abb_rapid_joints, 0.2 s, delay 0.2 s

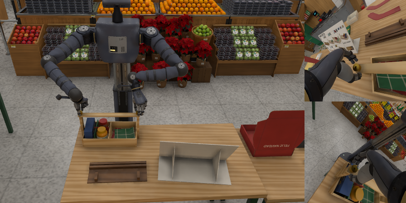R joints 73 36 -94 80 104 -102 -139, 454 -223 221, 0 1 -100, -100 -6 0, 40, tips 15 19 124, 24 74 125, 6 74 125, -10 40 66, -21 39 60. L joints 62 39 -93 122 26 -98 112, 450 145 222, 0 -1 -100, -89 -46 0, 40, tips 15 -19 124, 23 -74 125, 6 -74 125, -10 -40 66, -21 -39 60. Torso joints 936. Base. Camera 1832 193 1231, -83 3 -56, 1 100 2
T_ROB_R: MoveAbsJ [73.2,36.0,-94.0,79.8,103.5,-101.9,-138.8], vmax, fine, tool0;
T_ROB_R: g_MoveTo 40.1;
T_ROB_R: Set_thumb [15.1,19.3,124.0];
T_ROB_R: Set_index [23.9,74.4,125.5];
T_ROB_R: Set_middle [6.1,74.5,125.3];
T_ROB_R: Set_ring [-9.9,39.9,66.1];
T_ROB_R: Set_little [-21.1,39.2,59.8];
T_ROB_L: MoveAbsJ [61.6,38.9,-93.3,122.0,25.7,-98.3,112.3], vmax, fine, tool0;
T_ROB_L: g_MoveTo 39.9;
T_ROB_L: Set_thumb [15.2,-19.1,124.4];
T_ROB_L: Set_index [23.4,-74.4,124.9];
T_ROB_L: Set_middle [6.0,-73.7,124.8];
T_ROB_L: Set_ring [-9.6,-40.3,66.2];
T_ROB_L: Set_little [-21.0,-39.0,59.6];
Set_torso [936.4];
Set_base [0.0,0.0,0.0];

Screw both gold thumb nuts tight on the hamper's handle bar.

T_ROB_R: MoveAbsJ [73.6,34.9,-94.8,80.3,101.3,-103.3,-142.2], vmax, fine, tool0;
T_ROB_R: g_MoveTo 40.2;
T_ROB_R: Set_thumb [14.3,19.2,124.0];
T_ROB_R: Set_index [24.1,74.9,125.7];
T_ROB_R: Set_middle [6.0,74.4,125.3];
T_ROB_R: Set_ring [-10.0,39.8,66.1];
T_ROB_R: Set_little [-21.6,39.2,59.2];
T_ROB_L: MoveAbsJ [60.7,36.5,-92.1,120.3,26.8,-103.1,116.1], vmax, fine, tool0;
T_ROB_L: g_MoveTo 40.4;
T_ROB_L: Set_thumb [15.5,-19.3,124.4];
T_ROB_L: Set_middle [6.0,-73.6,124.8];
T_ROB_L: Set_ring [-9.6,-40.4,65.5];
T_ROB_L: Set_little [-20.7,-38.9,59.6];
